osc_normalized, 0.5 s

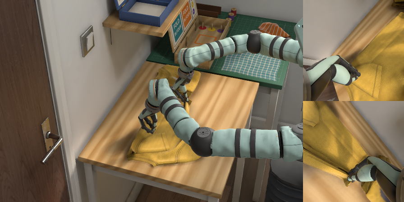R 587 -175 43, -47 0 -88, 88 0 -47, 0, tips 13 37 105, 19 45 106, 3 38 104. L 637 83 78, -34 0 -94, -94 0 34, 0, tips 11 -40 102, 20 -40 105, 2 -41 105. Base. Camera 148 1362 1268, 28 -74 -61, -94 -35 -1

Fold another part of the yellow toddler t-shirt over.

[0.032, -0.001, -0.057, 0.007, 0.125, 0.000, 0.99, 0.000, 0.000, 0.000, 0.000, 0.000, 0.000, 0.000, 0.000, 0.000, 0.107, -0.001, -0.168, -0.003, 0.093, -0.002, 1.00, 0.000, 0.000, 0.000, 0.008, 0.003, 0.005, 0.000, 0.000, 0.000, 0.000, 0.000, 0.000]
